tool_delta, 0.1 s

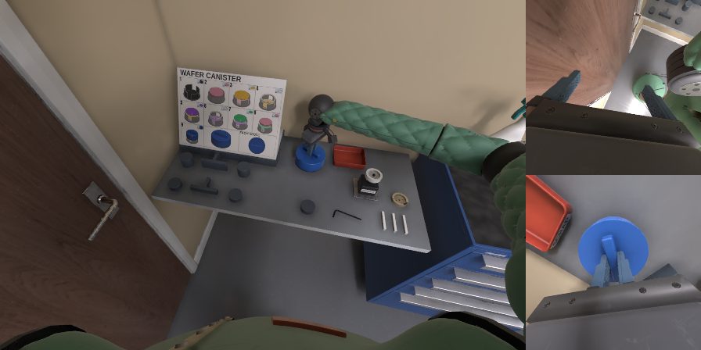R 196 680 657, 0 100 0, -72 0 -69, 15. L -452 51 -157, -20 86 46, 98 22 3, 110. Base. Head -2 52. Camera 1593, 0 79 62, 100 0 0

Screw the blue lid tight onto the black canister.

R501501511500500546485 L501500500
